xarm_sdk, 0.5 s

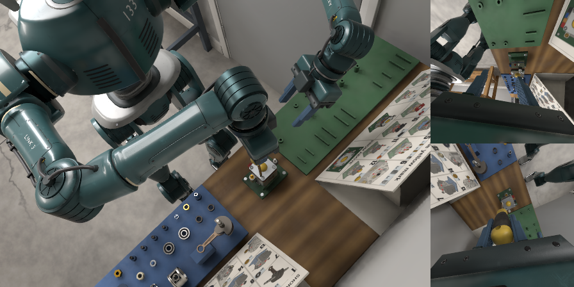R 460 50 252, 0 0 -100, -97 24 0, 33. L 417 198 160, -22 -54 -81, 93 -38 0, 60. Base. Camera 692 -94 888, -42 14 -89, 66 72 -20
right.set_servo_cartesian([460.0, 50.3, 252.2, -179.9, 0.0, -103.8])
right.set_gripper_position(253)
left.set_servo_cartesian([416.5, 197.8, 159.8, 179.9, 35.9, 67.7])
left.set_gripper_position(462)
base.move(0.0, 0.0, 0.0)

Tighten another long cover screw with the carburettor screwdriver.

right.set_servo_cartesian([458.3, 50.0, 253.0, -180.1, 0.0, -44.3])
right.set_gripper_position(0)
left.set_servo_cartesian([416.5, 197.7, 159.8, 179.9, 35.9, 67.7])
base.move(-0.1, 0.1, 0.0)
